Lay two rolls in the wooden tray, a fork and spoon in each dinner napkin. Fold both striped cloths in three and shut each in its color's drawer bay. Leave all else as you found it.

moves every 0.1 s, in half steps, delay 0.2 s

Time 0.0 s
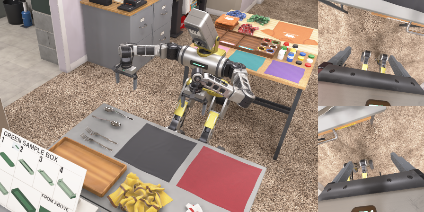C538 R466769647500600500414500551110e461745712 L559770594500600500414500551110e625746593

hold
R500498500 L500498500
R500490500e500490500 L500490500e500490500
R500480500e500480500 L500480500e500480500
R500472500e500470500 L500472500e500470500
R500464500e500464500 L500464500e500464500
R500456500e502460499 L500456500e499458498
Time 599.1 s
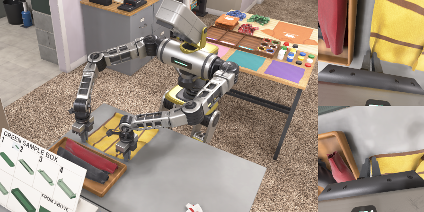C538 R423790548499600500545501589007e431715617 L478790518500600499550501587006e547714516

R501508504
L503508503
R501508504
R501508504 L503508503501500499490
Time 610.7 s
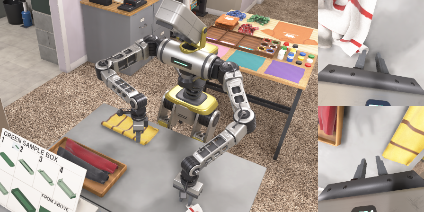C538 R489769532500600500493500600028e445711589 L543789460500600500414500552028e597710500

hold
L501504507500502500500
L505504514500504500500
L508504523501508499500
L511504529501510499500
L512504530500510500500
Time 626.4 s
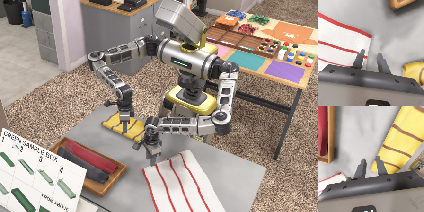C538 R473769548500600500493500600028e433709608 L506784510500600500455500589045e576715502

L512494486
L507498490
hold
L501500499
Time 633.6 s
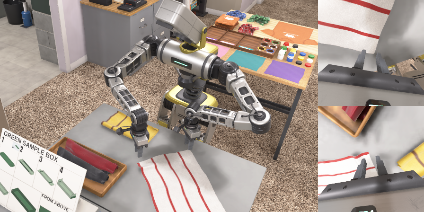C538 R492779514500600501460499592028e461715577 L551781535500600500464500593031e615713504

R500520497 L500516500
L500506500500500500495
L500500500
hold
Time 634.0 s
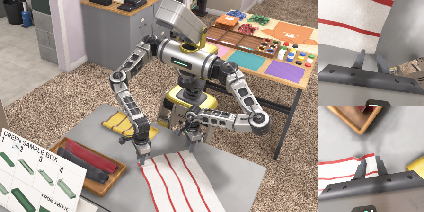C538 R494786512500600501458499591028e464717576 L552785536501600500465500594034e615715505

hold
R500500500
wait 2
R500504500 L500504500
R500508500 L500508500
R500512500 L499514501
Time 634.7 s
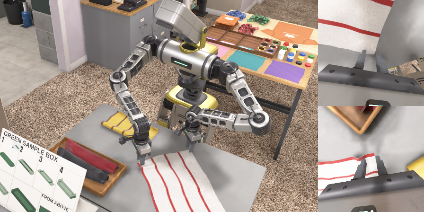C538 R494786512500600501458499591028e464718576 L552785536501600500465500594029e615715505

R500514500 L499518501
R501514499 L499514501
R501510499 L500510500
hold
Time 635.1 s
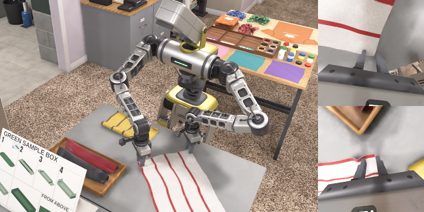C538 R494788512500600501458499591028e465719576 L552788536501600500465500594029e614717505

hold
L500500500
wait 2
R500504500 L500502500
R500506500 L500504500
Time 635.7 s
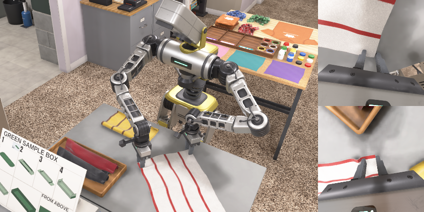C538 R494789512500600501458499591028e465719576 L552789536501600500465500594029e615717505

R500506500 L500506500
R499508501 L500506500
L500506500
R500508500500500500495 L500506500500500500496
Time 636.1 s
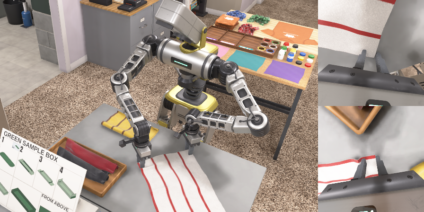C538 R494790512500600500458500591028e465720576 L552790536500600500465500594029e614717505

hold
R500508500500500500496 L501506499503500500495
R500506500
R500506500503500500495 L501506499500500500493
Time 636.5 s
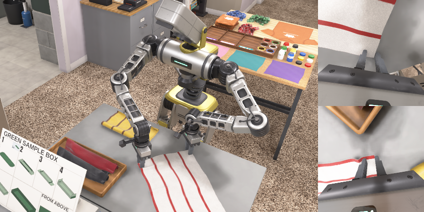C538 R494790512500600500458500591020e465720576 L552790536500600500465500594021e614717505

R501506499 L503506497500500500500
R500508497500500500496 L503504497503500500496
R500506497
R501506499500500500497 L501506499500500500497
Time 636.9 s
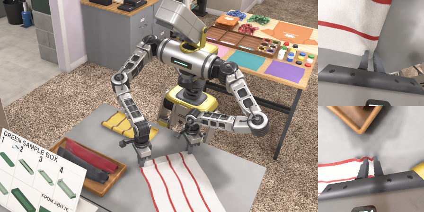C538 R494790511500600500458500591011e466720575 L552790535500600500465500594011e615717505

L503506497
R501506499500500500497 L503506497501500499497
R503508497 L502506496
L502506496
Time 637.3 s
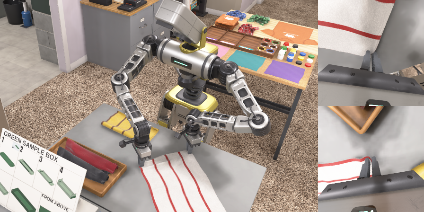C538 R494790511500600500458500591002e466720575 L552790535500600500465500594003e616717505

R503506497 L502506496
L502504496
R500508497
L501506499
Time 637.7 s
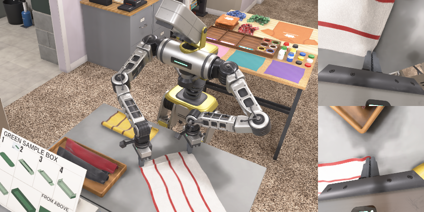C538 R495790510500600500458500591002e466720575 L552790534500600500465500594002e616717505

R500506500 L501506499
hold
hold
R500492500501504501500 L503490494500504500500
R500476500500510500500 L505474487500508500500
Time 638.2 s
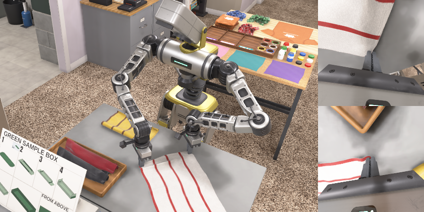C538 R495790510500600500458500591002e467720575 L552790534500600500465500594002e616717505

R500456500496518501500 L505452482499514501500
R500442500494522503500 L508436479496518501500
R499436499494522503500 L508432473496518501500
R499434499494522503500 L507434469496518501500
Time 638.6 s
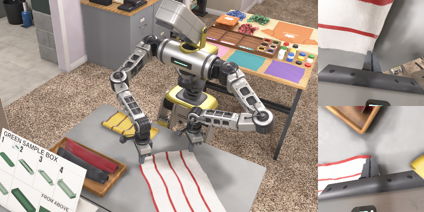C538 R495781510498600498469502595002e464715575 L554780531499600499474501597002e620711506

R499436499493522504500 L504434466496518501500
R500438497490522504500 L504434466494520503500
R500438497490520504500 L505436462491520503500
R500438497489520505500 L505440456490518504500
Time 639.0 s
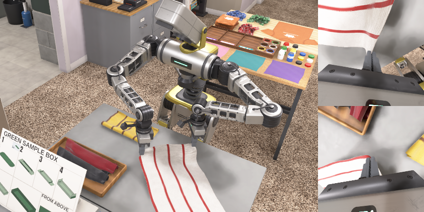C538 R494767510495600492486507599002e460708576 L555765523497600495488504599002e626704507

R499440496486520505500 L504442452489518505500
R500442494486518505500 L504444452487518504500
R500444494486516505500 L501446452486516505500
R500444494483516505500 L500446450486516505500
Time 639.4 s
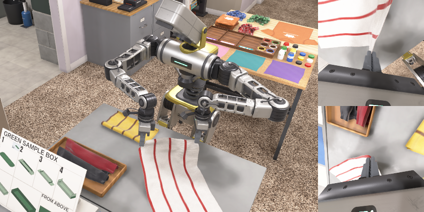C538 R494753509489598483500517599002e458701577 L556752513493599487502513599002e631699510

R500442494483516505500 L500446450484516504500e512480510
R497442494483516505500 L499446452483516505500
R497440494483516505500 L497444453483516505500
R497440494482514504500 L496442455483514505500
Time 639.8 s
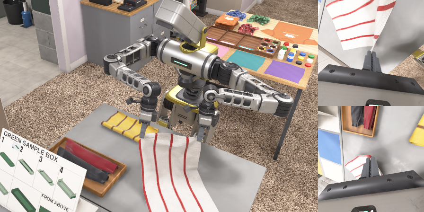C538 R494740508483594472511530595002e457694578 L556740503487596477514525596002e635696513

R499438493482512504500 L490442457483512505500
R496438493484512504500 L487440460482512504500
R499436493484512504500 L486438461482510504500
R497436491484510504500 L484436463483510505500
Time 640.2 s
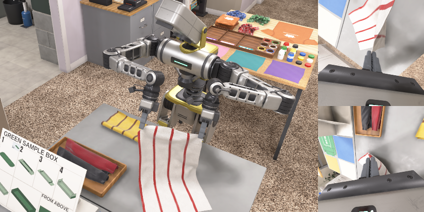C538 R494727506477589462519543588002e457687579 L554726493480592467523537590002e635693513

R495436491484508504500 L483436464484510504500
R495434491484510501500 L484436466484508504500
R493436490484510501500 L483436467483508505500
R492436488486508502500 L484436468483508505500e483480494
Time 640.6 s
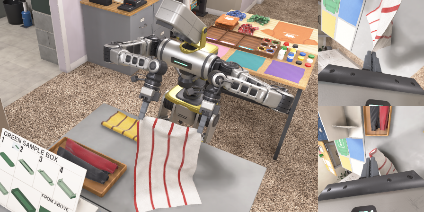C538 R493712504472584453525554581002e458680580 L550712485475587457527549583002e631691511

R490436487484508504500 L484436468483508502500e483476494
R492436486484508504500 L484436466483508502500
R491436484486506502500 L484436468483506505500
R489434483484506501500 L485434470483506505500
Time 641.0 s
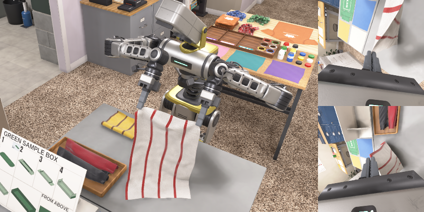C538 R491698502467577446528563572002e460674581 L547698478470580448531560574002e628686509

R488434484484506501500 L485434470484506504500
R489434486486504502500 L484434471484504504500
R488434484487504504500 L484434471483504505500
R488436484487504504500 L487436471483504505500
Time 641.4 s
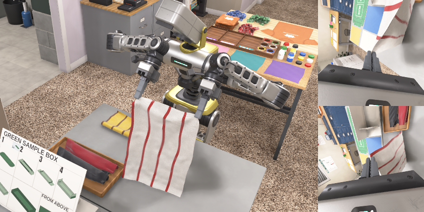C538 R488683498464571439530571564002e462668582 L543683471465572441532569565002e623682508

R490448487489504503500 L489446477486502505500
R493464490493502501500 L491460484490502504500
R496480496 L495480491
R499494499499500501500
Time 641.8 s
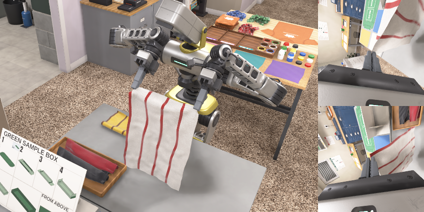C538 R486672495461565435531576558002e465663582 L541671466461565435531576557002e619679507

hold
hold
hold
hold
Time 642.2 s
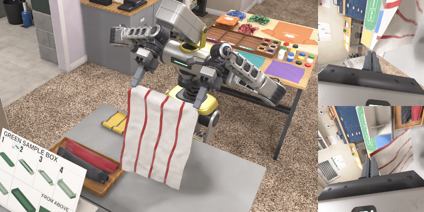C538 R486671495460565435530576557002e465663582 L541671466461564434531576557002e619679507

hold
hold
hold
hold
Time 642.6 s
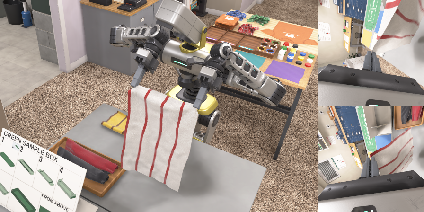C538 R486671495460565435530576557002e465663582 L541671466461564434531576557002e619679507

hold
hold
hold
hold
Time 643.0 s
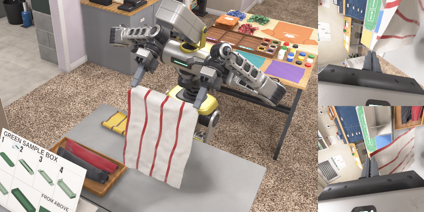C538 R486671495460565435530576557002e465663582 L541671466461564434531576557002e619679507

hold
hold
hold
hold
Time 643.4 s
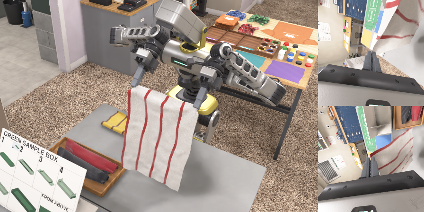C538 R486671495460565435530576557002e465663582 L541671466461564434531576557002e619679507

hold
hold
hold
hold
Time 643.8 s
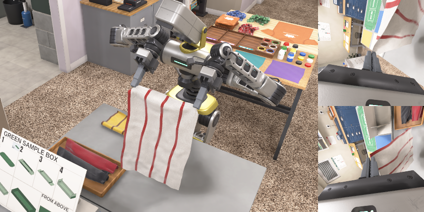C538 R486671495460565435530576557002e465663582 L541671466461564434531576557002e619679507

hold
hold
hold
hold
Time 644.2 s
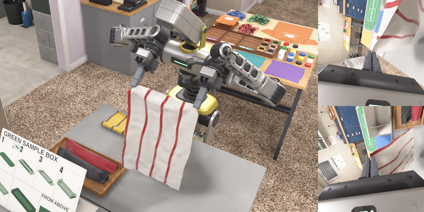C538 R486671495460565435530576557002e465663582 L541671466461564434531576557002e619679507

R500504500 L499500499
R500508500501500499500
R499512499e497512494 L496502498501500499500
R499514499501500499500 L496504498
R499518499503500497500 L496504498503500497500
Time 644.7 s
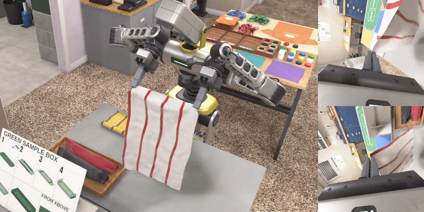C538 R486672495461565435531576558002e465664582 L540671466461565434531576557002e619679507

R500516500 L496502498e499492501
R500514500501500499500 L497502500503500500500
R500508500
R500504500 L500502500
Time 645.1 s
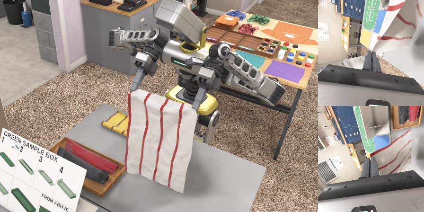C538 R486676495462567436532575559002e464666581 L539672465462566436532575558002e618678507

hold
R500500500
hold
hold
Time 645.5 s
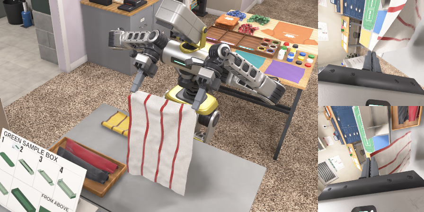C538 R486677495462567436532574559002e464666581 L539672465462567436532574559002e618678507

hold
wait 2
R503508503503500500500 L501508504501500499500
R505518509506500497500 L505520509503500497500
R509530516507500496500 L511530514507500496500
